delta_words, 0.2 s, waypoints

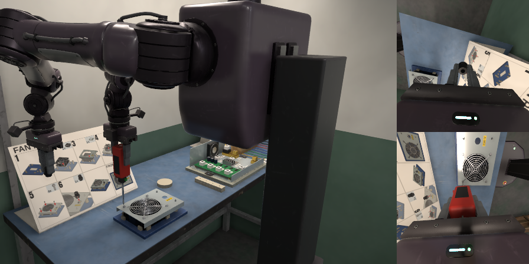R -246 389 936, 0 100 0, 82 0 -57, 42. L -458 396 867, 0 100 0, -86 0 50, 18. Base. Camera 622, 1 29 96, 100 -3 0

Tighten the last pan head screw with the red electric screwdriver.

R up 1 away 1 tipaway 0 close 10 L down 1 tipaway 0 close 9 B500500500
